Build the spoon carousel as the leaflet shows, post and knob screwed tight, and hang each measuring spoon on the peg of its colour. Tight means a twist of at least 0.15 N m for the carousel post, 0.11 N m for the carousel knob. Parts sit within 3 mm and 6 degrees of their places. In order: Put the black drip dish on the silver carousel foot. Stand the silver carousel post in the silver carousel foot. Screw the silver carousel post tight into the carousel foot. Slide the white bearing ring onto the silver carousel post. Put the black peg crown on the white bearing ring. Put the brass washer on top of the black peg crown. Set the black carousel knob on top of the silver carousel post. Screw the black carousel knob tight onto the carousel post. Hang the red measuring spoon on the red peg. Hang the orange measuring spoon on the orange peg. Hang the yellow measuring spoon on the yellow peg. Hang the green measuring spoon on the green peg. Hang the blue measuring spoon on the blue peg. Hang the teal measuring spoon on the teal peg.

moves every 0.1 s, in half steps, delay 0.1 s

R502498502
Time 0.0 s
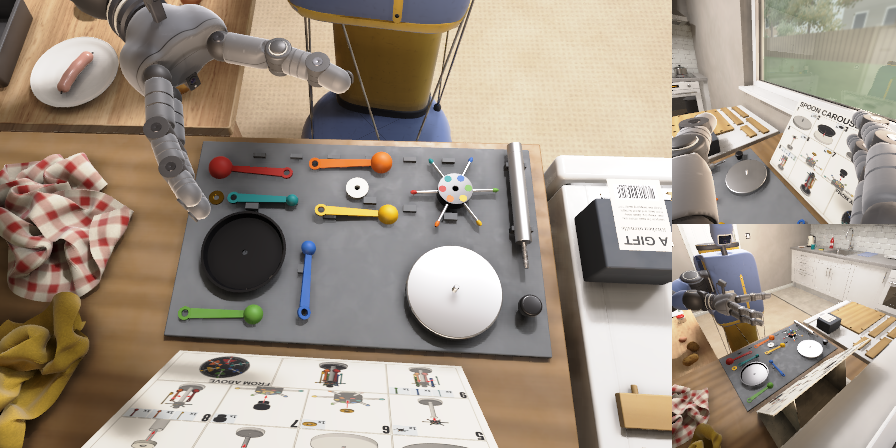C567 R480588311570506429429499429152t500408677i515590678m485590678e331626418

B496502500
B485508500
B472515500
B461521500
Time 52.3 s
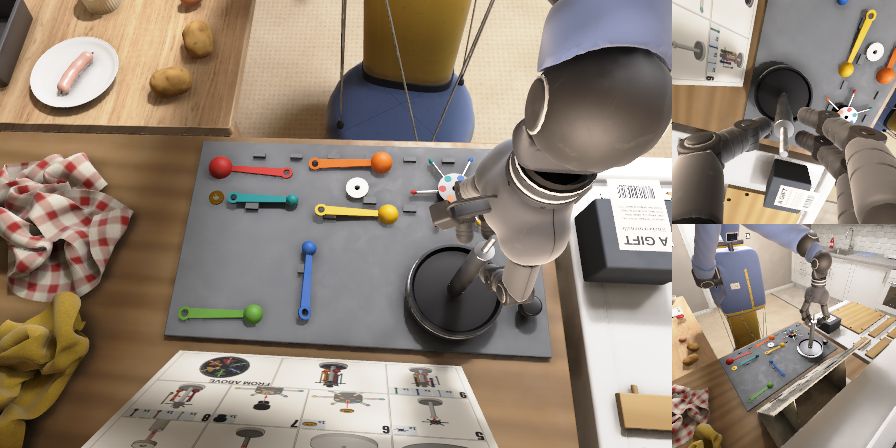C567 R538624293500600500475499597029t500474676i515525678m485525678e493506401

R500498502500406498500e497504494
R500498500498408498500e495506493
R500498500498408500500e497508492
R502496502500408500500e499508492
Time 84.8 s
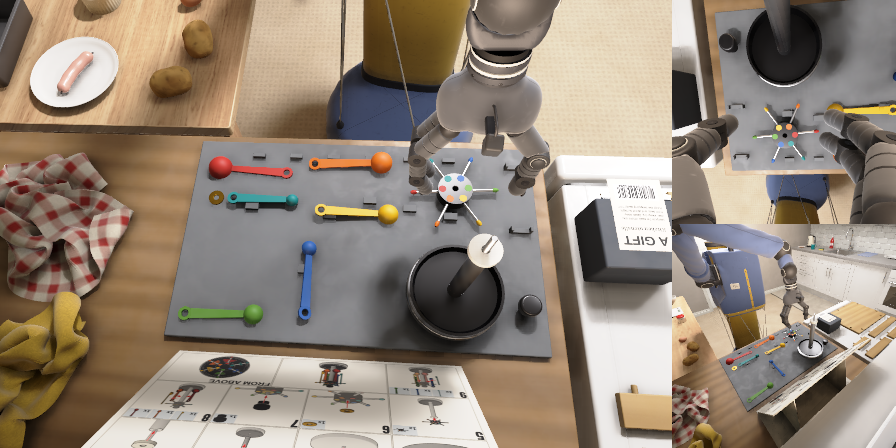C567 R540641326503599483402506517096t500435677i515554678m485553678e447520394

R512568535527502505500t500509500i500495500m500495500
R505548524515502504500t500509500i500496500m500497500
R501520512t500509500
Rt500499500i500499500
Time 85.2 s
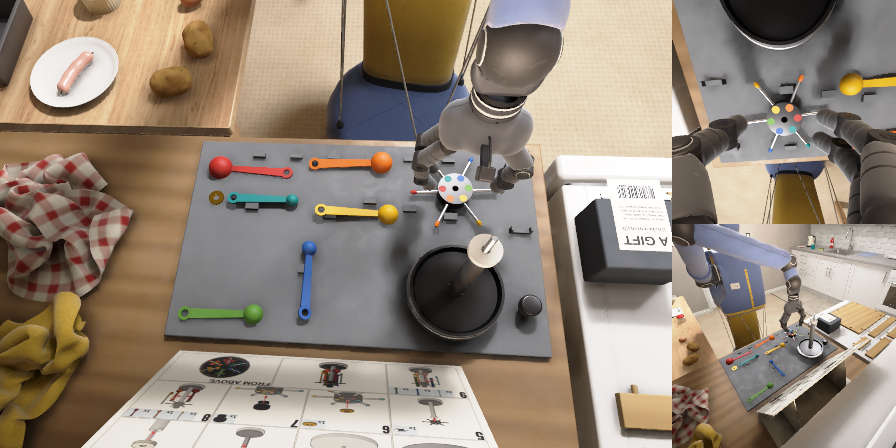C567 R542655333500600500402500520077t500446677i515546678m485546678e453528386

Rt500502500i500496500m500496500
R502498500t500505500i500499500m500499500
Rt500505500
Rt500505500
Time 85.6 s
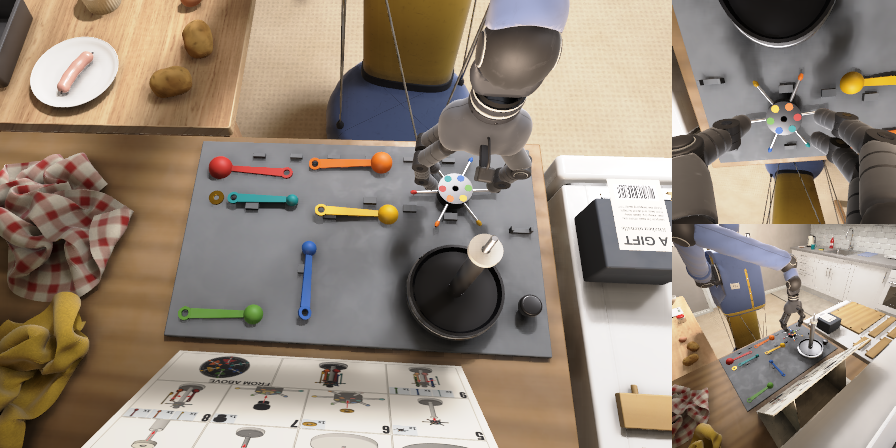C567 R542655333500600500402500520070t500451677i515544678m485544678e453529386

hold
R502498500
hold
hold
R502522504500498500500
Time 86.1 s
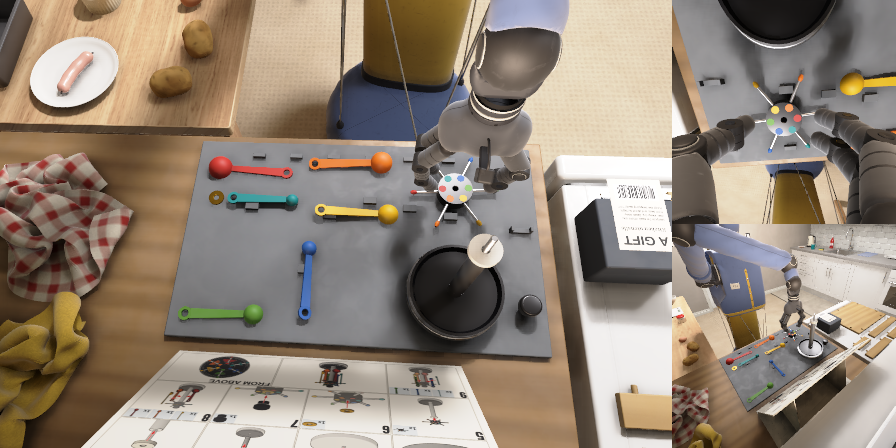C567 R542655332500600500402500520068t500454677i515544678m485544678e453529386

R503544506
R500548504
R500538502498498500500
R502528502
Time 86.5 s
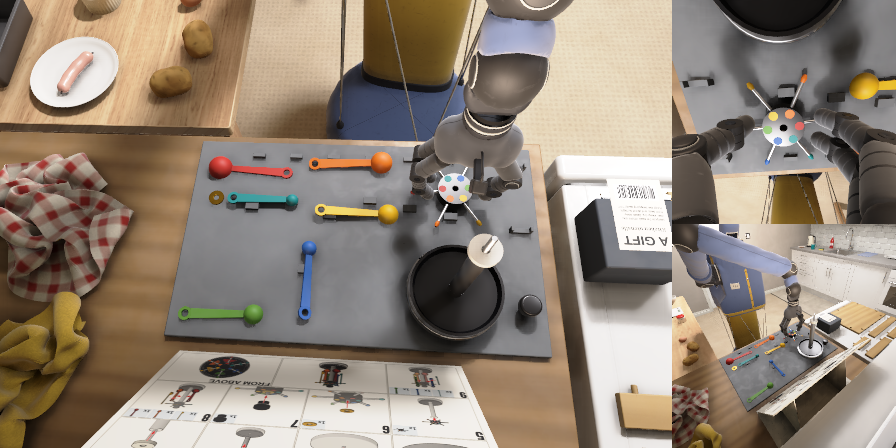C567 R541664333500600500402500519068t500454677i515544678m485544678e453534383

R502518502
hold
hold
R502498502
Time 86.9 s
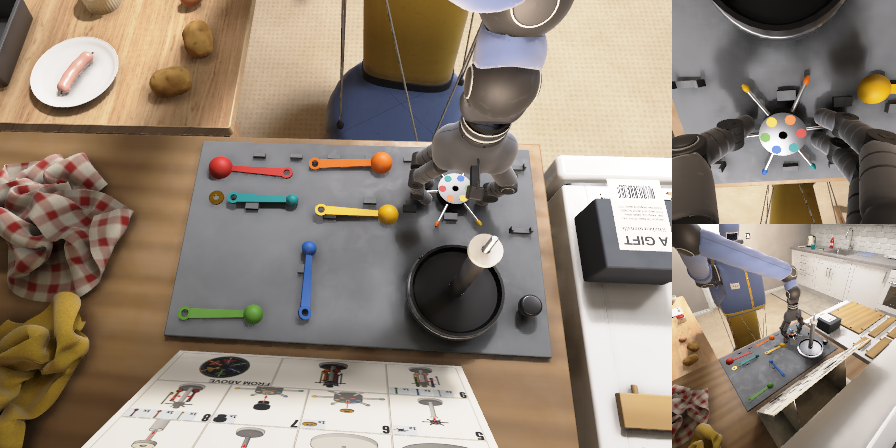C567 R541667333500600500402500518068t500454677i515544678m485544678e453536381

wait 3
R502498502500502502500t500505500i500495500m500495500
hold
R504498502500502500500t500505500i500495500m500495500
Rt500506500i500495500m500495500
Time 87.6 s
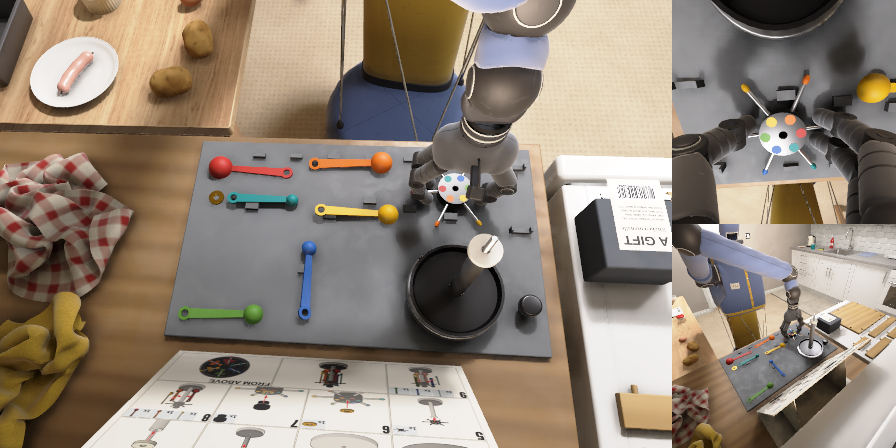C567 R542668333499600500402499519061t500457677i515541678m485541678e454536381

Rt500506500i500495500m500495500
Rt500506500i500495500m500495500
Rt500502500i500495500m500495500
Ri500495500m500499500
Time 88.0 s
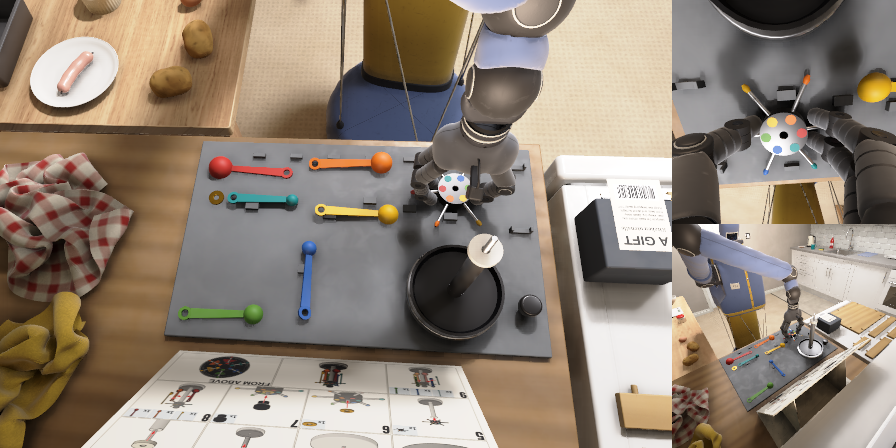C567 R542668333500600500402500520051t500463677i515536678m485537678e453537381

Rt500500499i500495500
Ri500495500
Ri500495500
Ri500495500
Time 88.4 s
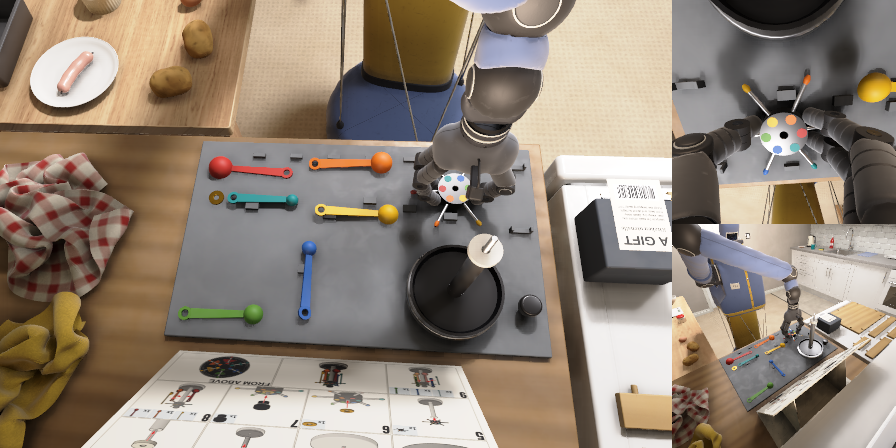C567 R542668333500600500402500520048t500463677i515530678m485537679e453536381

Rt500503499i500499499m500497499
R502494502t500508499i500496499m500494499
R502474500496500498500t500512497i500493498m500491498
R500450498490502497500t500513497i500492498m500490498
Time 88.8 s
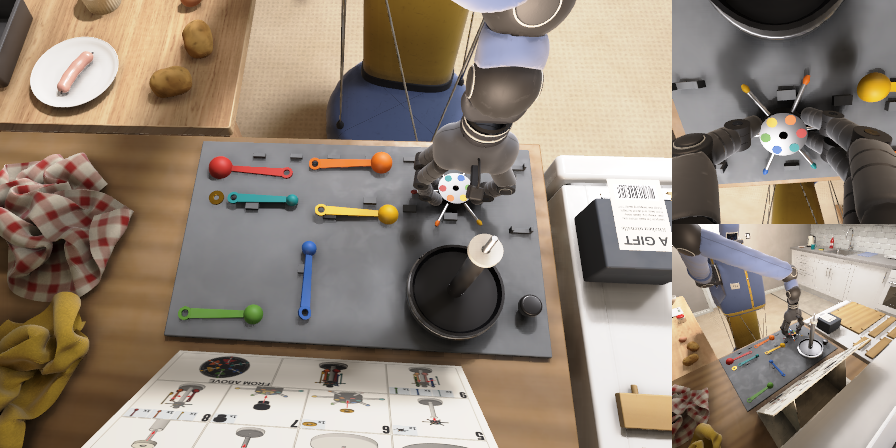C567 R542667333500600500402500520046t500464676i515529678m485536678e453536381

R495420493477508493500i500491498e460454539
R490396483466516486500m500489498e436448554
R488382479470516481500e420458557
R485378478481512478500e420470554
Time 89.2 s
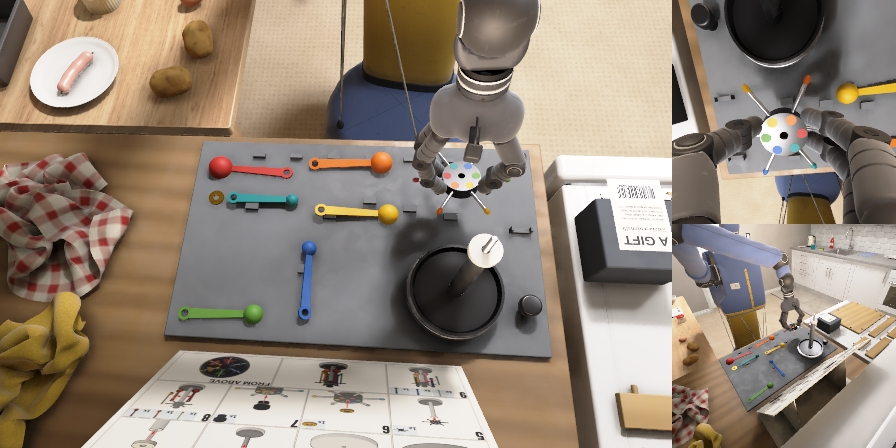C567 R540648329507598480404512527045t500464676i515528678m485535678e444527390

R488378469498504482500
R491378459511496487500
R498384446522488496500
R501390437525482505500
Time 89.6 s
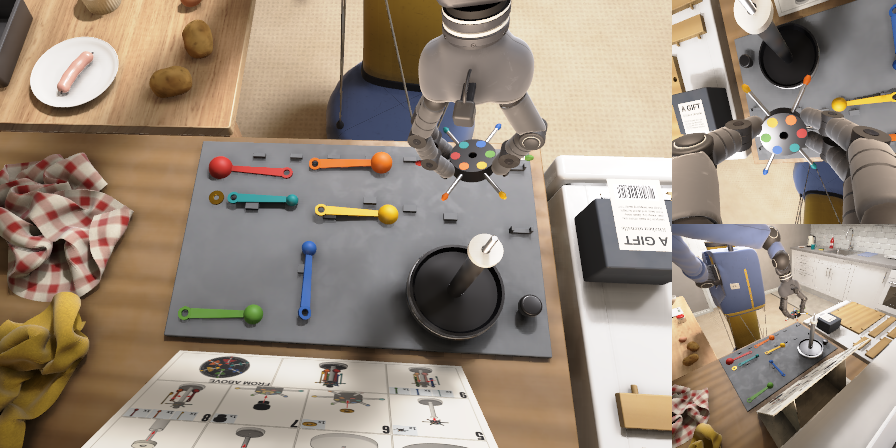C567 R537621322518596481407523528045t500464676i515528678m485535678e432520400

R509416437519482512500
R509442441514484517500
R508452443512484519500
R508466443506486519500
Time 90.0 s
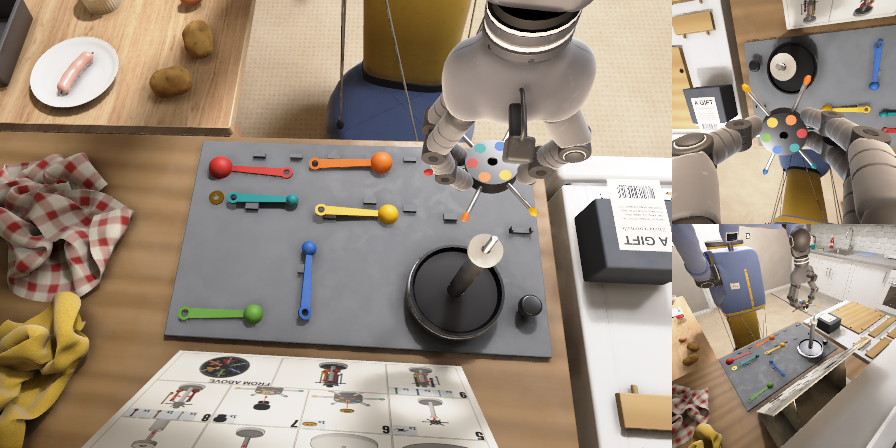C567 R537605308511599497402511518045t500464676i515528678m485535678e453512399

R510492443502488520500
R507504457500492516500
R506504481
hold
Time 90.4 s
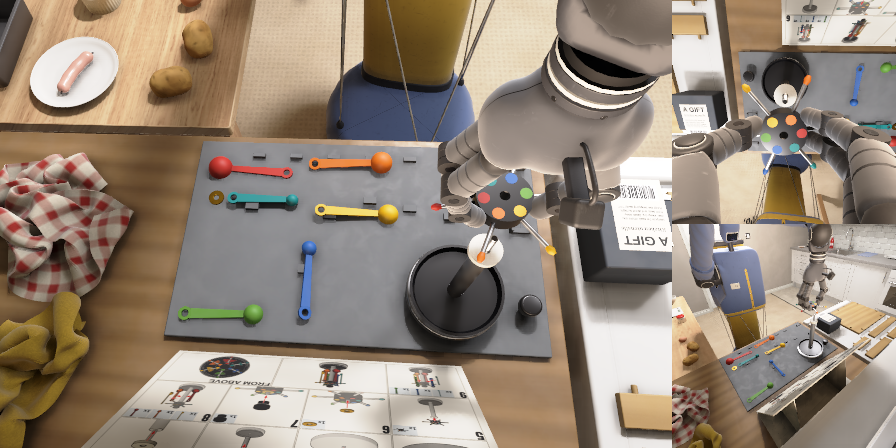C567 R538603297500600501401500510045t500464676i515528678m485535678e481510397

hold
hold
hold
hold
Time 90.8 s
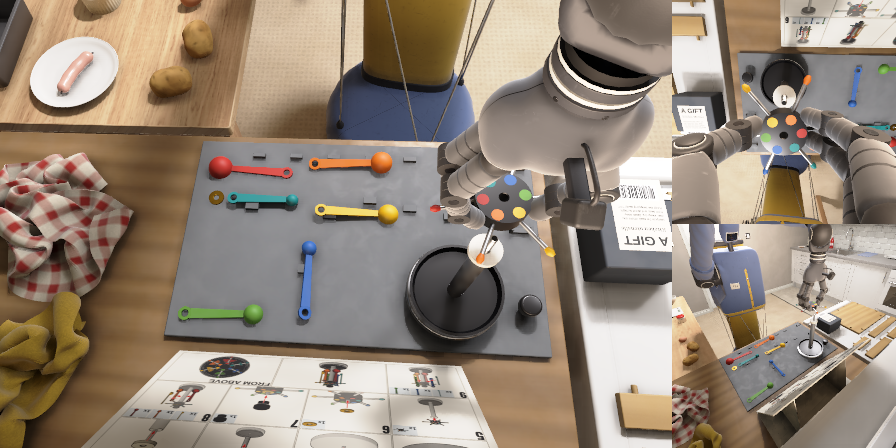C567 R538603297500600500401500510045t500464676i515528678m485535678e482510397

R504498504
R504498504
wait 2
R502498502
R502500498
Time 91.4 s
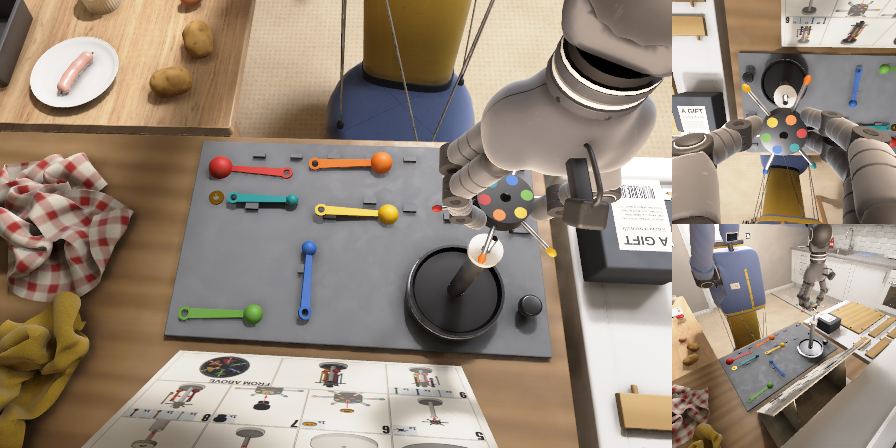C567 R538603297500600500401500510045t500464676i515528678m485535678e482510397

R501500494
R501500492
R501500492
R501500492
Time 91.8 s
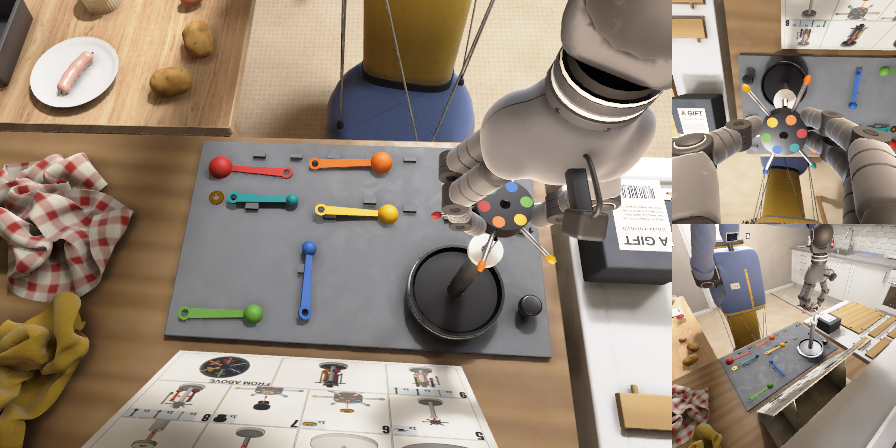C567 R538604295500600500401500510045t500464676i515528678m485535678e483511396

R501500492
R501500492
R501500492
R501500492
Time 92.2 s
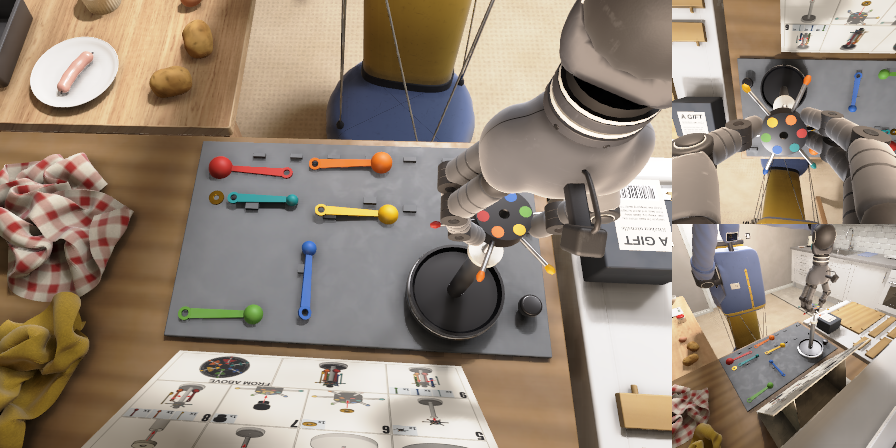C567 R538604293500600500401500510045t500464676i515528678m485535678e485512395

R501502492
R501502494
R501504494
R502506496
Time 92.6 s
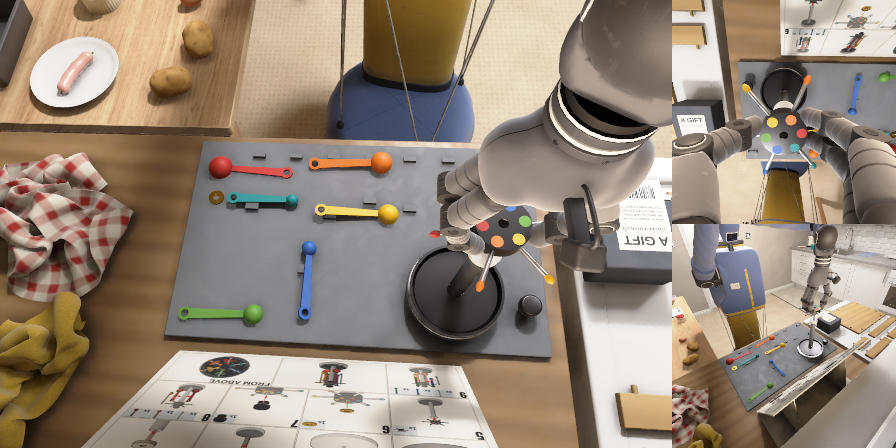C567 R538605291500600500401500510045t500464676i515528678m485535678e486514394

R502508498
R502508502
R502508504
R500508502
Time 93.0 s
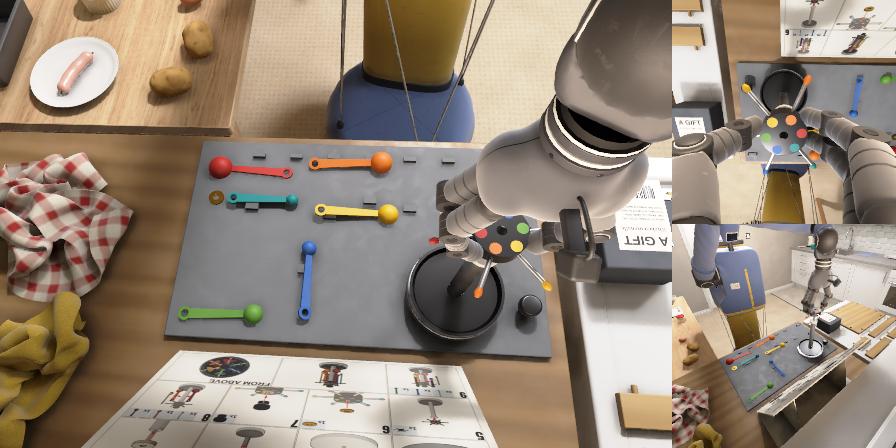C567 R538608290500600500401500510045t500464676i515528678m485535678e486515393

R500508502
R502508502
R502506504
R502506504
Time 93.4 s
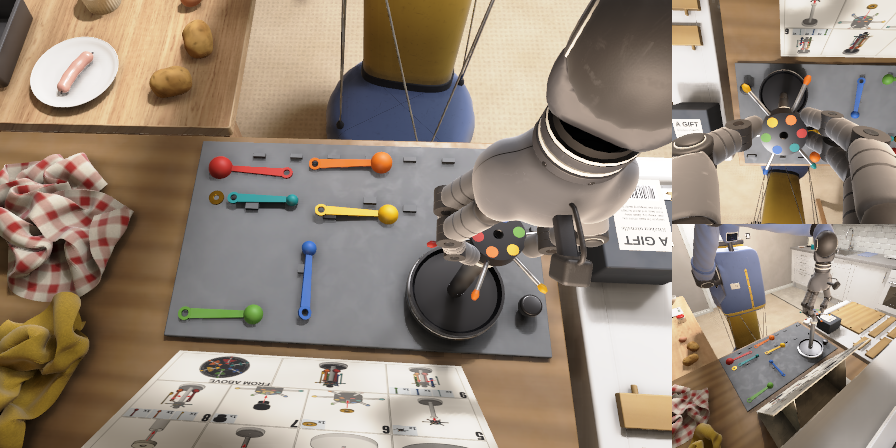C567 R538610290500600500401500510045t500464676i515528678m485535678e485516392

R502508502
R502510502
R502508502
R502508502
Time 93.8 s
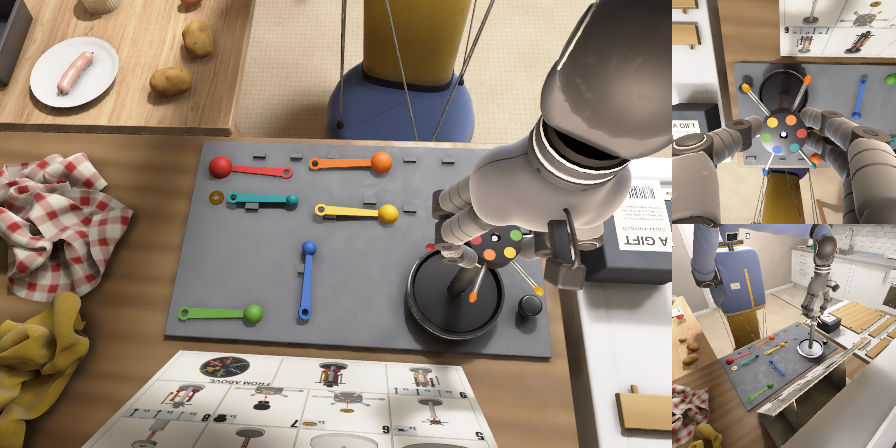C567 R538612290500600500401500510045t500464676i515528678m485535678e484517391

R502508504
R502510504
R502508502
R502508502
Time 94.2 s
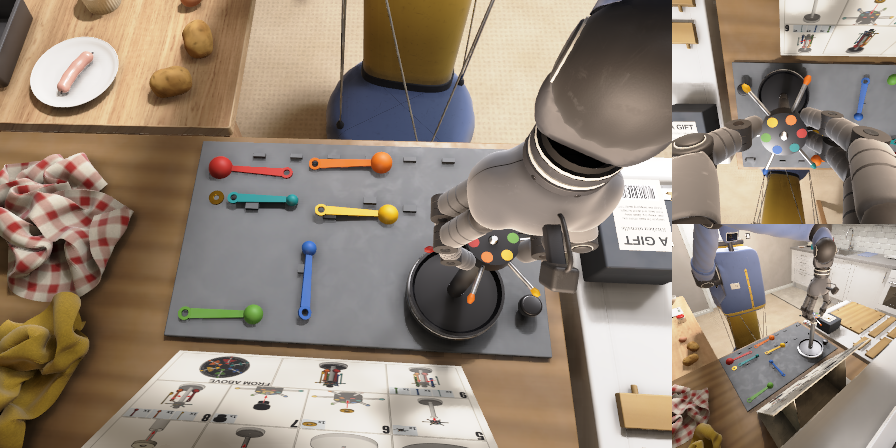C567 R538615290500600500401500510045t500464676i515528678m485535678e483518390

R502508502
R502508502
R502506502
hold
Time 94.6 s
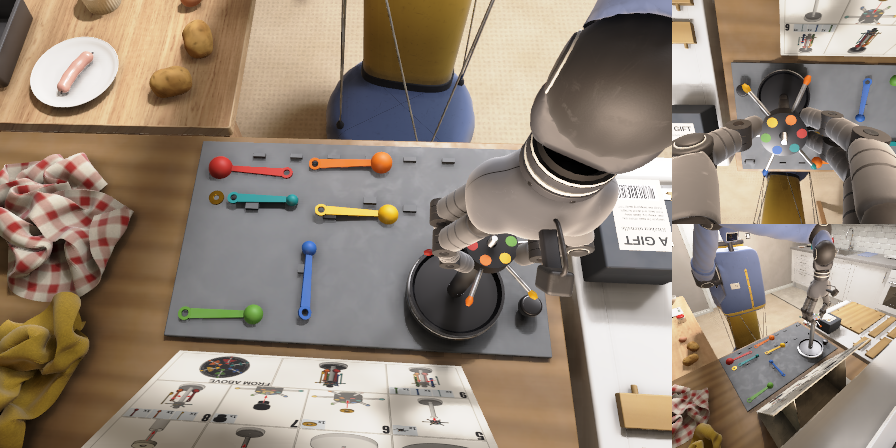C567 R538617290500600500401500510044t500464676i515528678m485535678e482519390

R502498502
hold
hold
hold
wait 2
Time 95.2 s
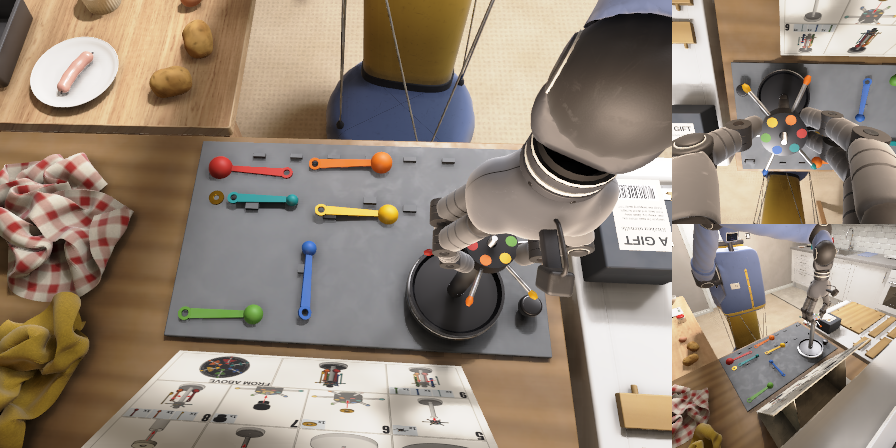C567 R538617290500600500401500510044t500464676i515528678m485535678e482519390

R502498502500502500500t500508499i500494499m500494499
Rt500502500i500499500m500498500
Rt500499500i500501500m500501500
Rt500498500i500502500m500502500
Rt500497500i500504500m500504500
Rt500495500i500507500m500505500
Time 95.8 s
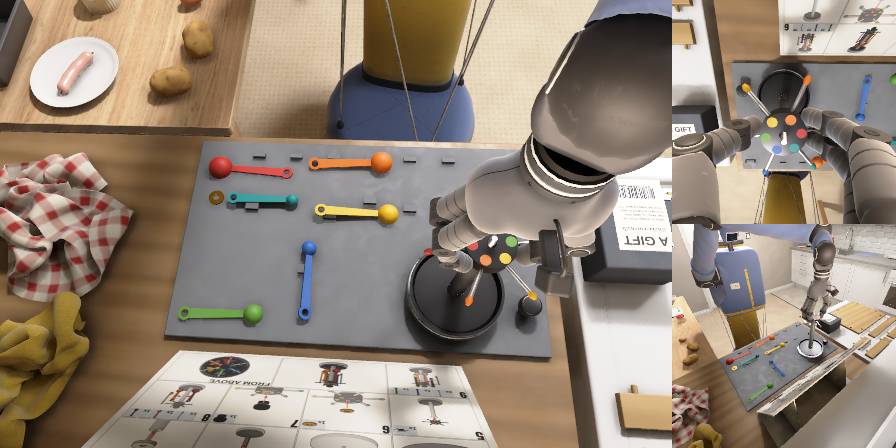C567 R538617290500600500401500511048t500462677i515529678m485537678e483519390

Rt500491500i500515500m500508500
R500492504t500494500i500512500m500506500
R502470504
R502450502500498500500m500501500
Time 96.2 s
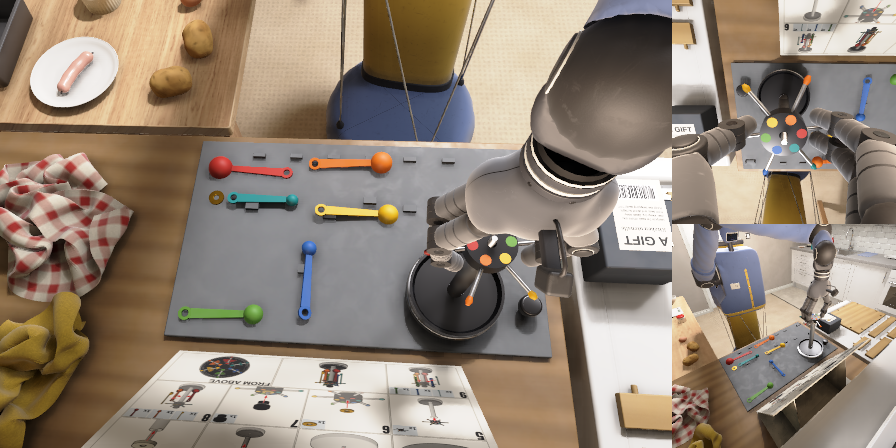C567 R538616290500600500401500511065t500455677i515541678m485543678e482518390

R502462502
hold
hold
hold
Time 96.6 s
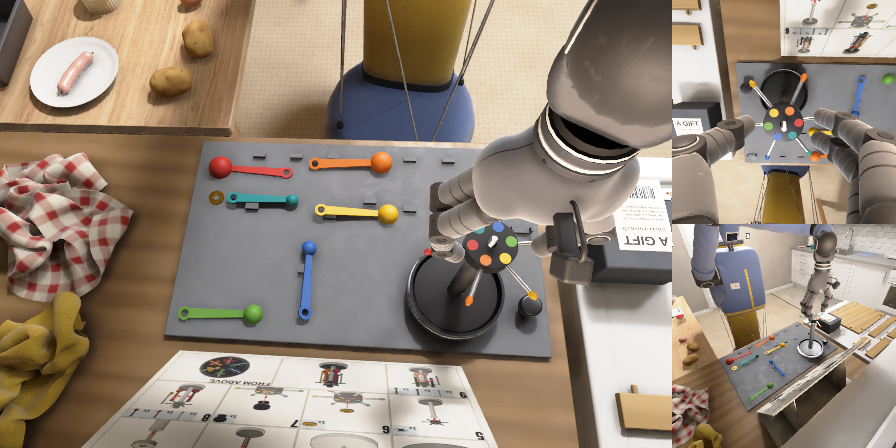C567 R538609290500600500401500510067t500455677i515544678m485544678e485516392

hold
R502496504
R500496504
hold
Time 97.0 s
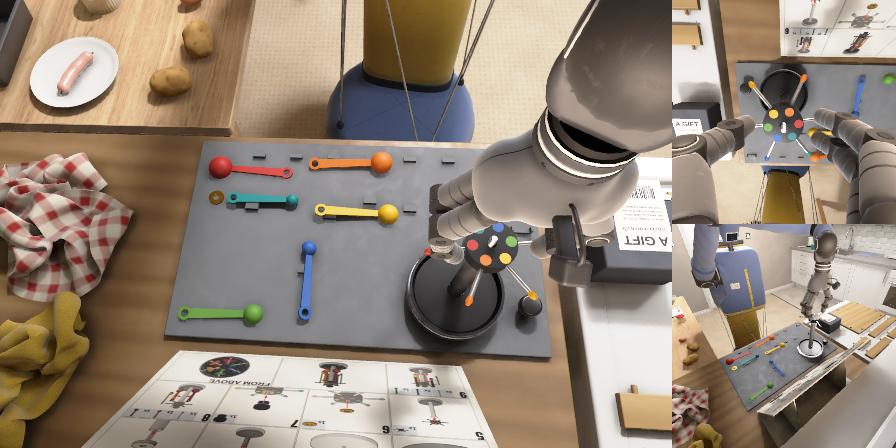C567 R538610290500600500401500510067t500455677i515544678m485544678e485516392

hold
hold
Rt500497501i500503501m500502501
Rt500486504i500514503m500513503
Rt500474504i500527503m500527503
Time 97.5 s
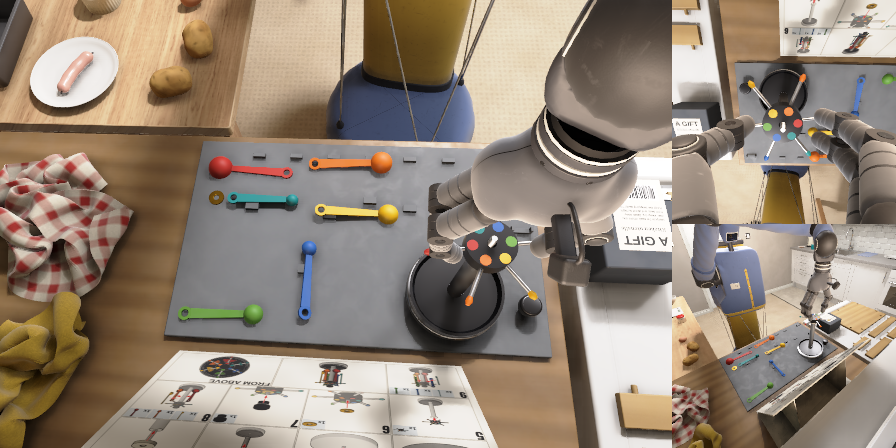C567 R537610290500600500401500510070t500453677i515546679m485546679e485516392

Rt500464500i500539499m500539499
Rt500467497i500529498m500529498
Rt500480496i500520496m500520496
Rt500491497i500509498m500509498
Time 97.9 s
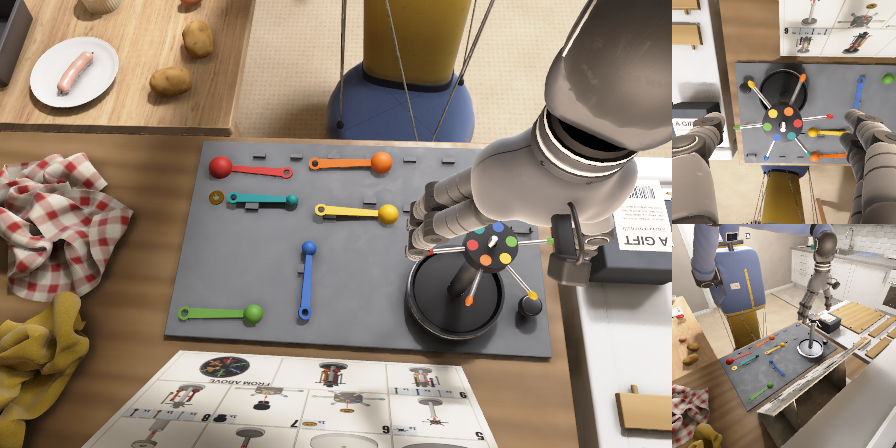C567 R537610290500600500401500510149t500413679i515584680m485584680e485516392

Rt500497499
Rt500498499
R495486509494508497500t500508500i500491500m500491500
R480468516485522492500t500512500i500488500m500488500e412478520
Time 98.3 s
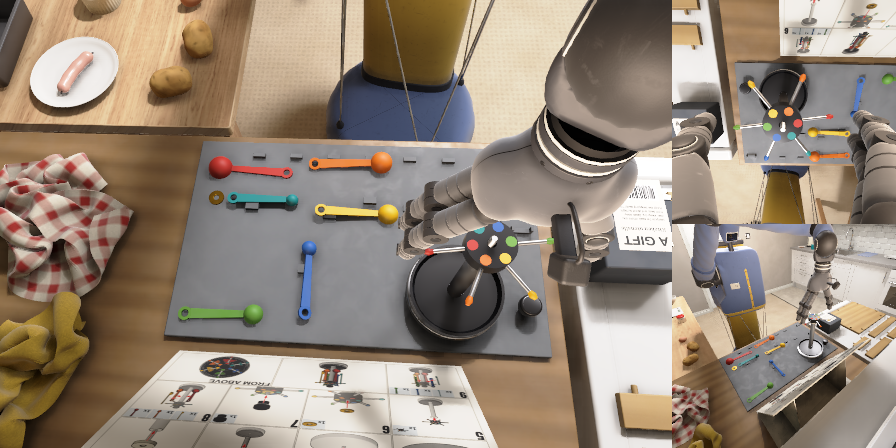C567 R537610290500600500401500511152t500408677i515590678m485590678e485516392

R465464524479532488500t500511500i500489500m500489500e376478526
R461476529476536487500t500509499i500490499m500490499
R463490526476538485500t500507500i500489500m500489500
R461500527476544483500t500506500i500489500m500489500
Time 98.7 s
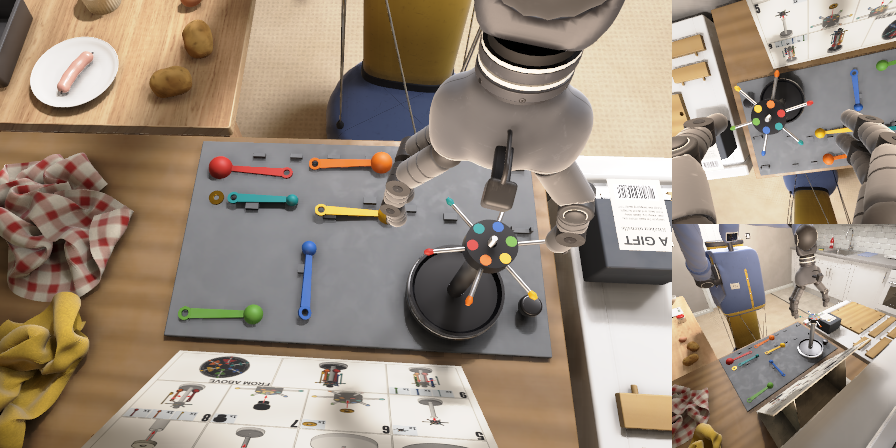C567 R530604295506598482407512534129t500423677i515574678m485574678e460511398

R457506529477548478500t500506500i500489500m500488500
R453512531479552478500t500507500i500496500m500496500
R449516532481554478500t500507500i500496500m500496500
R451522532483554476500t500508500i500497500m500497500e406532525
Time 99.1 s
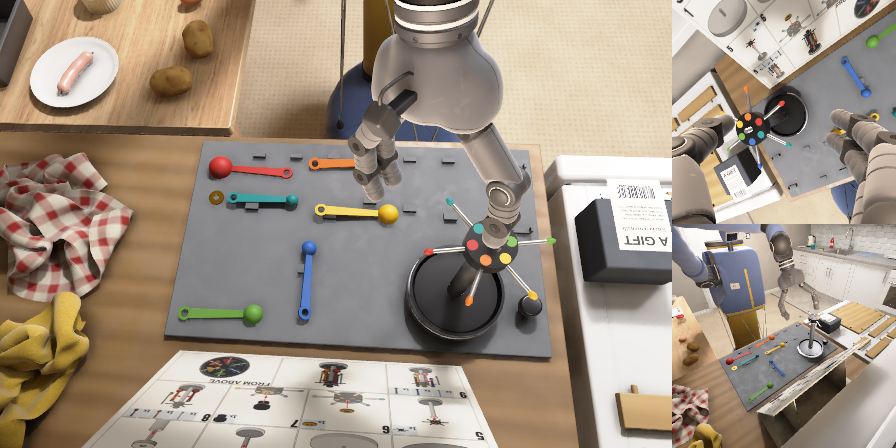C567 R520606301510592462430533563110t500431677i515564678m485564678e432515404

R453524530485552474500t500498500i500498500m500497500e418532523
R453528528489554473500t500499500i500498500e428534518
R451532526491554473500t500503500e437534515
R453534526493552475500t500503500i500498500m500498500
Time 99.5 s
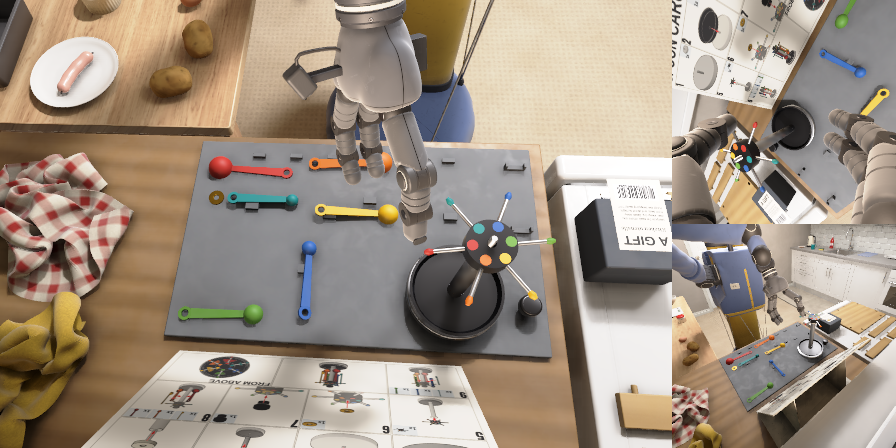C567 R507613307509584447474553581105t500434677i515562678m485561678e410523411

R453534528495554472500t500508500i500494500m500494500
R453536526495554470500t500501500i500499500m500499500
R453536526497552470500t500506500i500496500m500497500
R455538525499552470500t500499500i500502500m500503500e461532511
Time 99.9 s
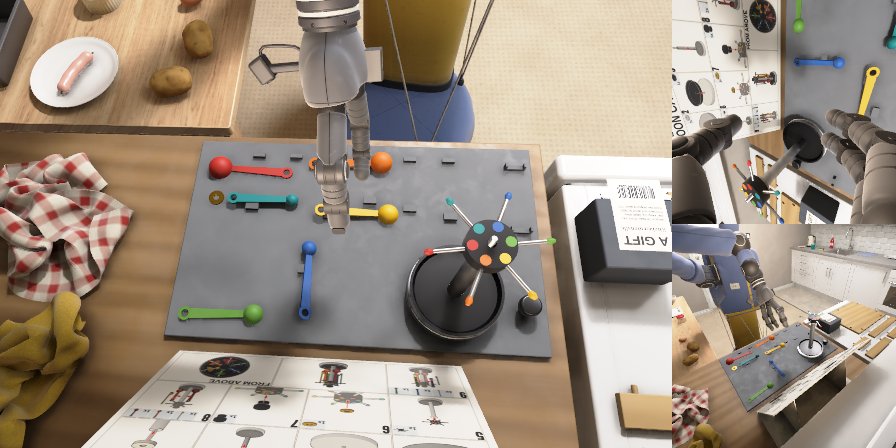C567 R497620312505581441515558580097t500439677i515558678m485558678e402529414

R455538525499552470500e463528512
R457536525497552470500e461530512
R457536525498552468500e459536513
R455538525498550466500e457540515
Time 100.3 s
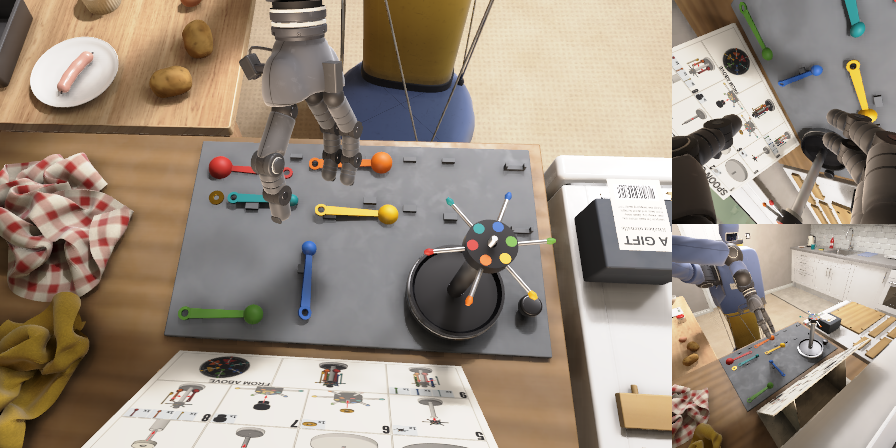C567 R486629317501579438558550564099t500438677i515560678m485560678e393535417

R455538527498550466500e458538517
R457536527498550466500
R459536525498550466500
R457534525498548464500
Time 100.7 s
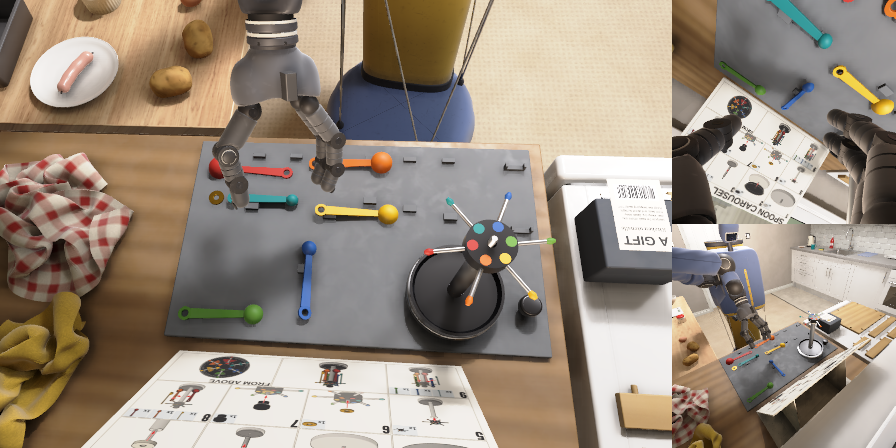C567 R476638323498578437589530534099t500438677i515560678m485560678e385543420

R457536527500548462500e453542530
R457536529500548462500
R459534527498548464500
R459534527498546462500
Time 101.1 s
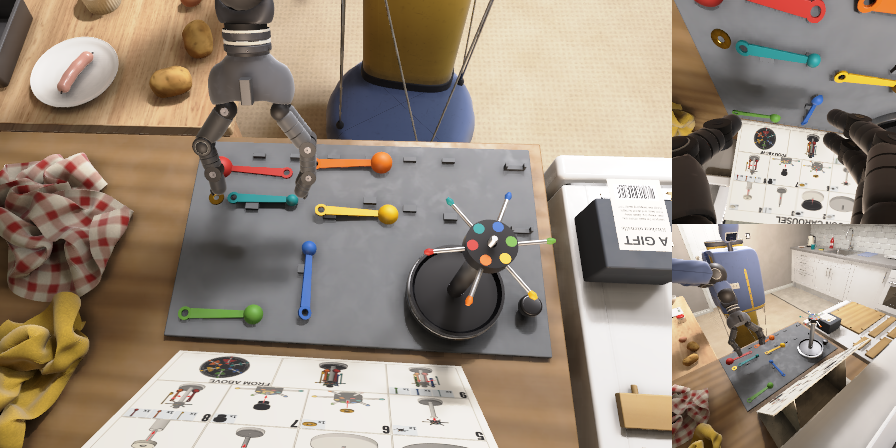C567 R466646328497578437600502498099t500438677i515560678m485560678e375551426

R459534525498544462500e449550546
R464534522498538466500e457544543
R476530517499528474500
R487516510500516486500
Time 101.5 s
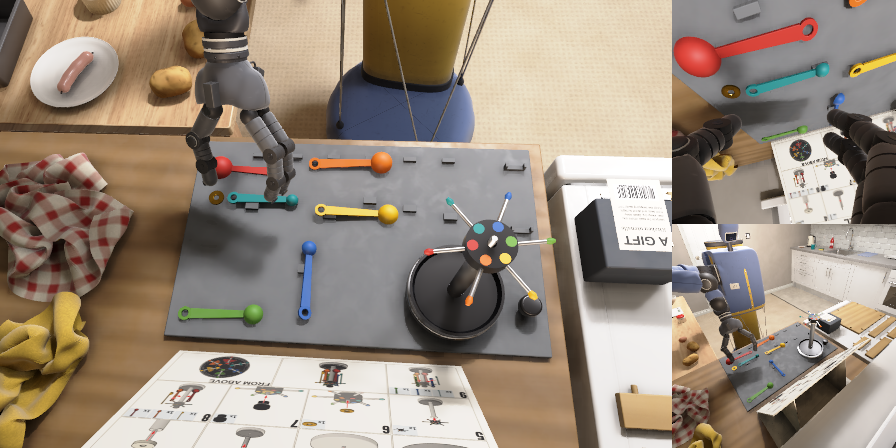C567 R457654333499577437591475467099t500438677i515560678m485560678e366561435

hold
R504498502500500500500
hold
R502500502
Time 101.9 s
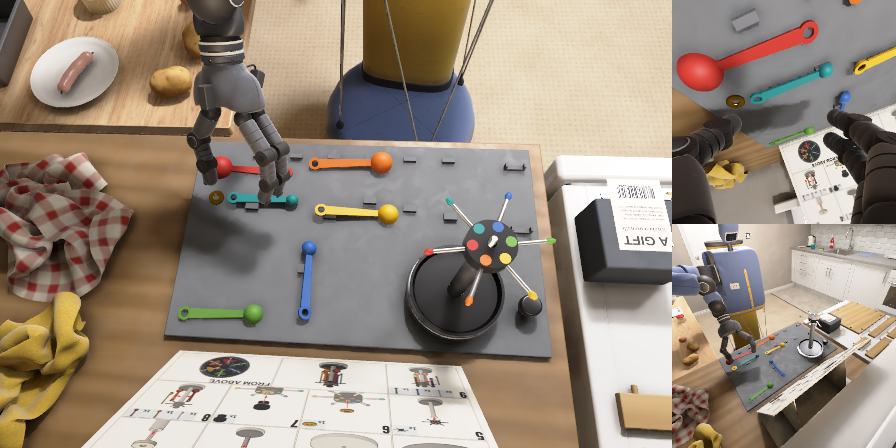C567 R456656334499577437588471463099t500438677i515560678m485560678e364564437

R501514492
R502530482
R502534484
R504526496
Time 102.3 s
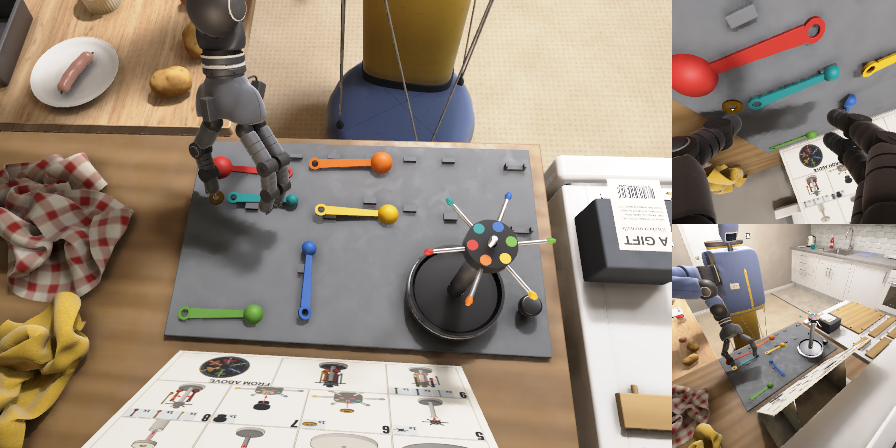C567 R456660331499578437588471463099t500438677i515560678m485560678e364566435

R502512502
hold
hold
hold
